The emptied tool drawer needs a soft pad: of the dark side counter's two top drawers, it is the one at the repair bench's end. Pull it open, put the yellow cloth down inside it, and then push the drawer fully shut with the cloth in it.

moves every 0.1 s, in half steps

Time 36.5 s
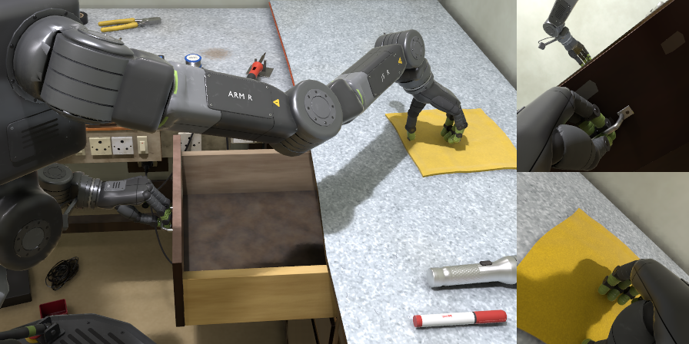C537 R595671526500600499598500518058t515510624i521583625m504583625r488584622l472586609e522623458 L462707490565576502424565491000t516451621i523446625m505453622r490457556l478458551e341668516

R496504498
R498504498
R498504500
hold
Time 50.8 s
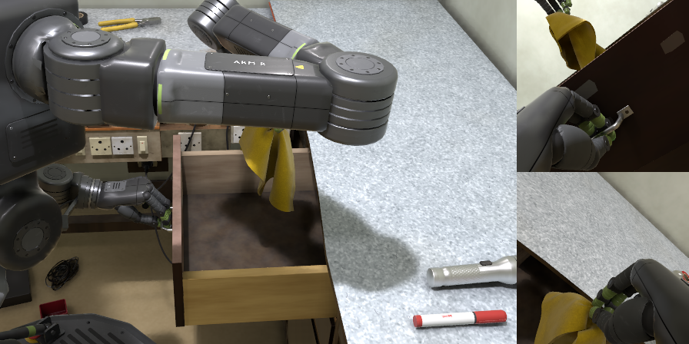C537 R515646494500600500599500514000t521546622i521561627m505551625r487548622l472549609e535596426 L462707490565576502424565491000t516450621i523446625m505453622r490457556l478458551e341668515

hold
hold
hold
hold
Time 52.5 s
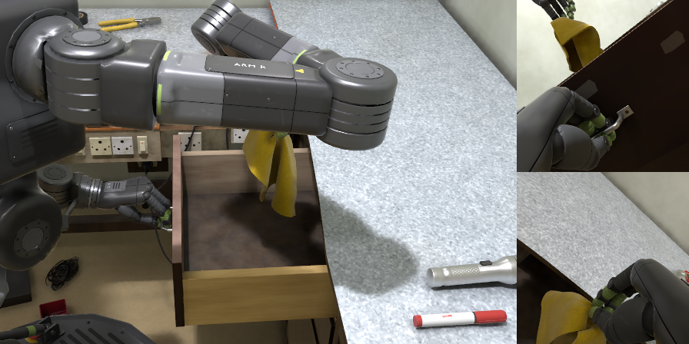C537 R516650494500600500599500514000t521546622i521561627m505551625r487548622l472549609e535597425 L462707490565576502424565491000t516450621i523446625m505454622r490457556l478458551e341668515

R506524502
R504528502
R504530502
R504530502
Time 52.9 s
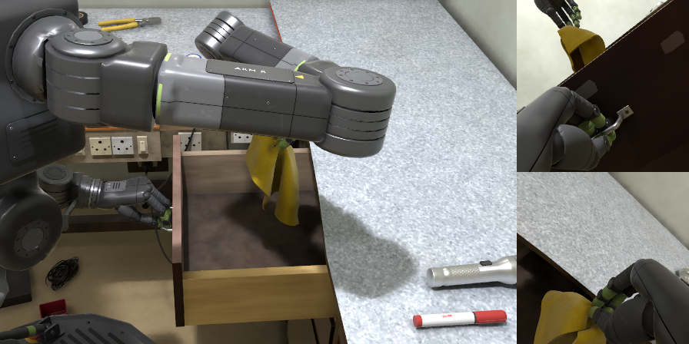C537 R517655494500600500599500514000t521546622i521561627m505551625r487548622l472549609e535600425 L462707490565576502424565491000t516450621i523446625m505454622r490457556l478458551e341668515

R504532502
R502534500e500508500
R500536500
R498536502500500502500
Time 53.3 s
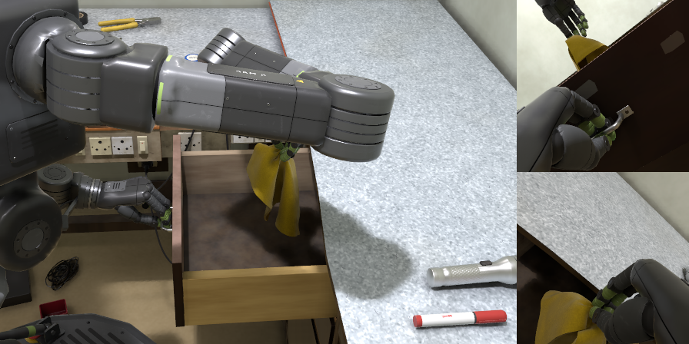C537 R518663494500600500599500514000t521546622i521561627m505551625r487548622l472549609e535602425 L462707490565576502424565491000t516450621i523446625m505454622r490457556l478458551e341668515

R498540502
R498542500498500504500
R496542500498500504500
R492538500500500506500
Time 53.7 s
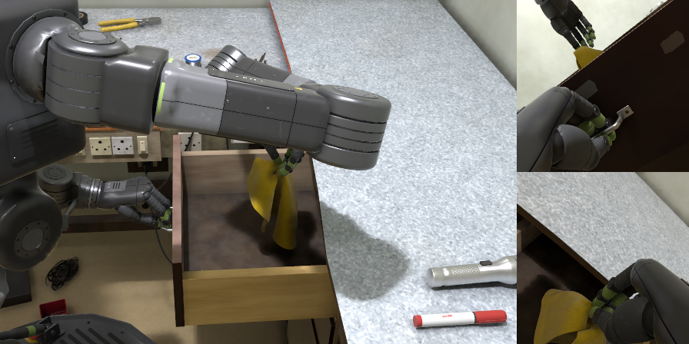C537 R518671494497600499599503515000t521546622i521561627m505551625r487548622l472549609e534606425 L462707490565576502424565491000t516450621i523446625m505454622r490457556l478458551e341668515

R486534499500500506500
R476530497500500508500
R466528498498500508500
R458528496498500508500
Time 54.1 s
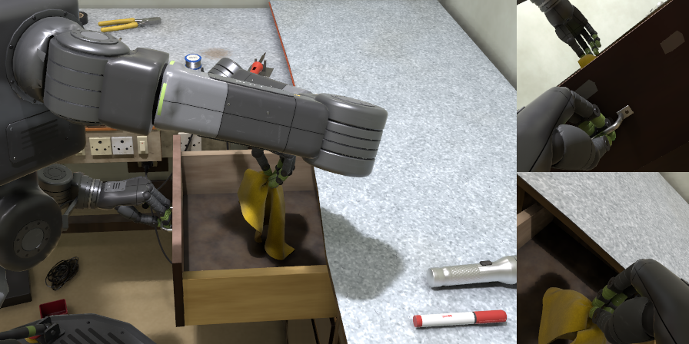C537 R513678494492600499599508515000t521546622i521561627m505551625r487548622l472549609e533609426 L462707490565576502424565491000t516450621i523446625m505454622r490457556l478458551e341668515

R456528496498500508500e495514520
R458528496498500508500
R460528498498500508500
R462530496498500508500
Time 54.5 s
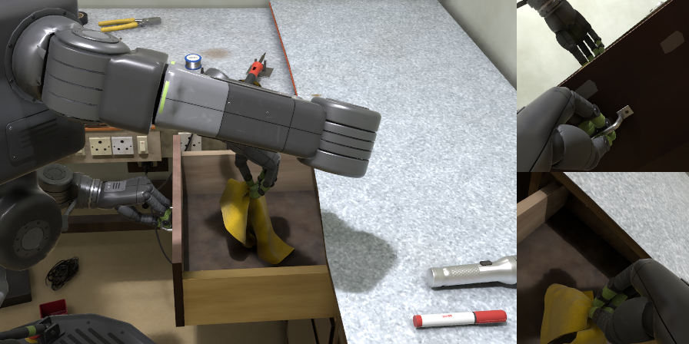C537 R505684493487599498598513515000t521546622i521561627m505551625r487548622l472549609e532612429 L462707490565576502424565491000t516450621i523446625m505454622r490457556l478458551e341668515

R464530498498502508500
R466532498498500508500
R466532498500500508500
R470532497500500508500
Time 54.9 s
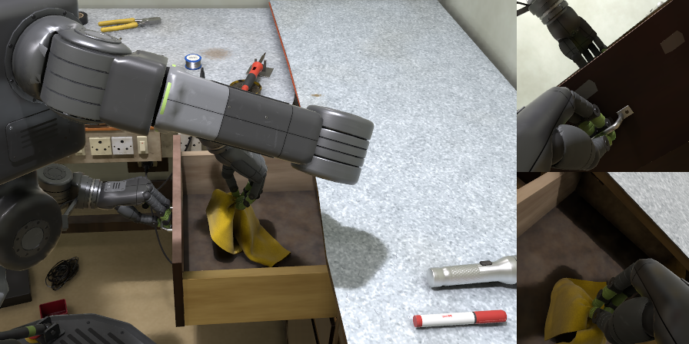C537 R498690492482598497597518515000t521546622i521561627m505551625r487548622l472549609e531617431 L462707490565576502424565491000t516450621i523446625m505454622r490457556l478458551e341668515

R472532497500500508500
R476532499498500506500
R478534499498500506500
R480534499498500506500e494516510
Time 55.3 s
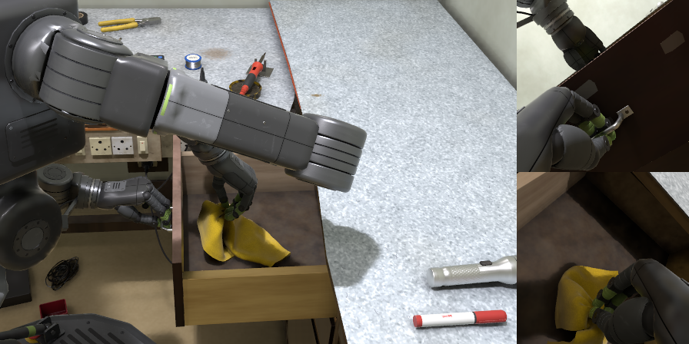C537 R493697491477597496596523514000t521546622i521561627m505551625r487548622l472549609e529621433 L462707490565576502424565491000t516450621i523446625m505454622r490457556l478458551e341668515

R484534499500500506500e494514508
R486534499500500504500e494514506
R490534500
R492532500500500502500
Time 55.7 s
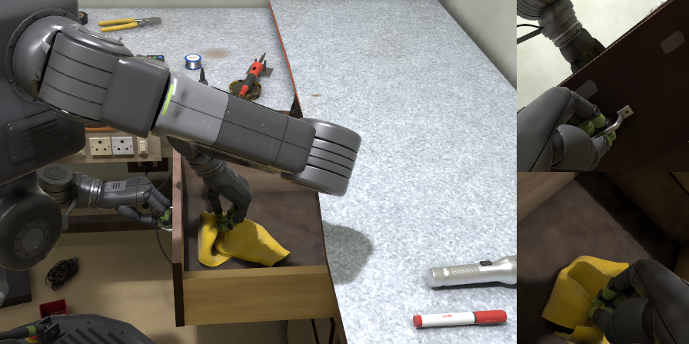C537 R491704491475597496596525514000t521546622i521561627m505551625r487548622l472549609e528624434 L462707490565576502424565491000t516450621i523446625m505454622r490457556l478458551e341668515

R496532500
R498528500
R498528500
R498524500
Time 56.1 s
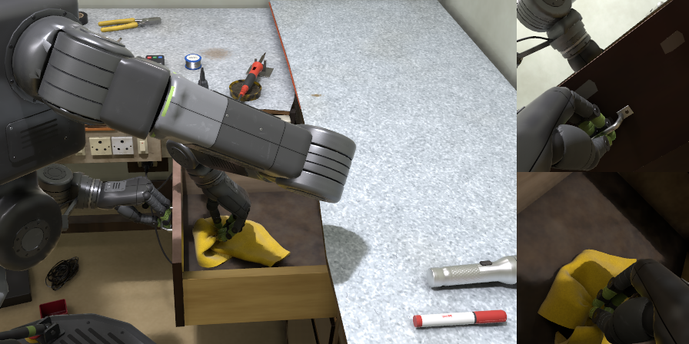C537 R490710491475597496596526514000t521546622i521561627m505551625r487548622l472549609e527628434 L462707490565576502424565491000t516450621i523446625m505454622r490457556l478458551e341668515

R500522502
R500520502
R498516500
R498510500
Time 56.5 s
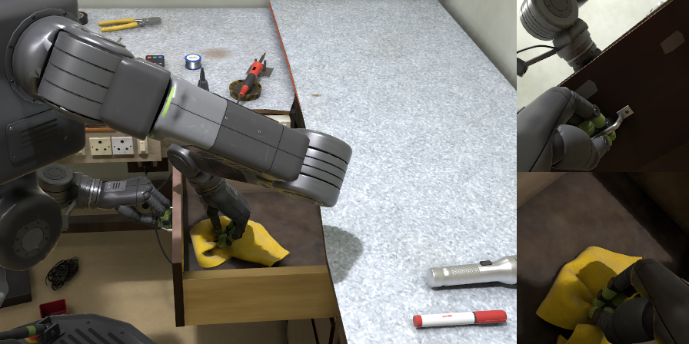C537 R490714491475597496596526515000t521546622i521561627m505551625r487548622l472549609e526630434 L462707490565576502424565491000t516450621i523446625m505454622r490457556l478458551e341668515

hold
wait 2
Rt500529483i498472488m499494496r500503500l499503501
R498498498t496505497i500492496m499510500r499512501l497514503
Rt494474503i500516499m499523501r499530502l499528502
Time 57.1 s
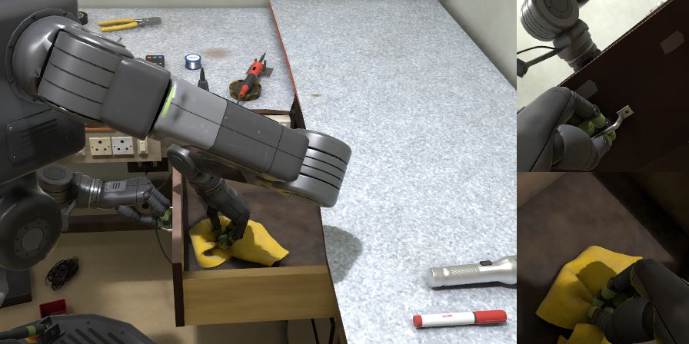C537 R490714491475597496596526515000t522546622i522561627m504552624r487552622l470555611e526630435 L462707490565576502424565491000t516450621i523446625m505454622r490457556l478458551e341668515

R500496500t493462503i499524498m500528502r500530500l501528500
R500494502t495460501i499526498m500521501r501519499l502519498
R500492502t498480499i499519497m500515499r501510498l502510498
R498492500t500495499i500506499m500507499r500506499l502507498
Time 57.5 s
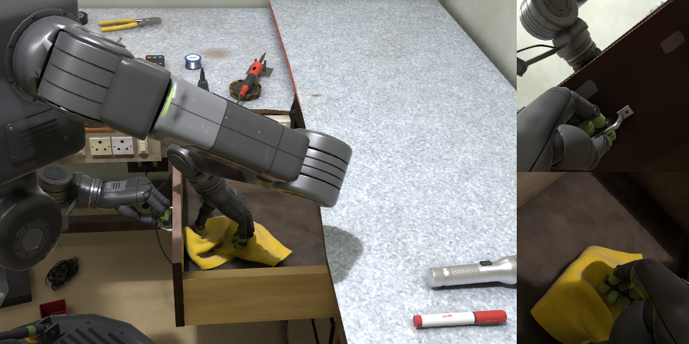C537 R490713491474597496596526514064t515506624i521588625m504582625r487582622l471583611e526630434 L462707490565576502424565491000t516450621i523446625m505454622r490457556l478458551e341668515

R500492500t500502500i500498501m500504500r500504499
R500490502
R500488502l500501500
R500486500e504488504
